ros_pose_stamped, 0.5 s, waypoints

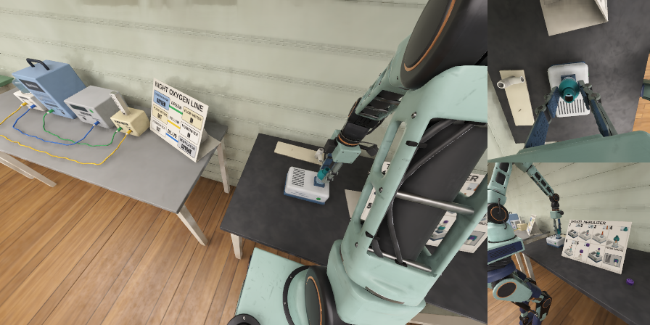R 458 -25 152, 0 0 -100, -98 -19 0, 46. Base. Camera -10 159 708, 58 20 -79, 32 -95 0
pose: {position: {x: 0.4580, y: -0.0251, z: 0.1522}, orientation: {x: -0.772, y: 0.636, z: -0.001, w: 0.001}}
gripper: {position: 0.0460}
base: {forward: 0.0000, left: 0.0000, turn_left: 0.000}

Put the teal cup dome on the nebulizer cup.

pose: {position: {x: 0.4571, y: -0.0240, z: 0.1489}, orientation: {x: -0.563, y: 0.826, z: 0.002, w: 0.001}}
gripper: {position: 0.0363}
base: {forward: 0.0000, left: -0.0002, turn_left: 0.000}
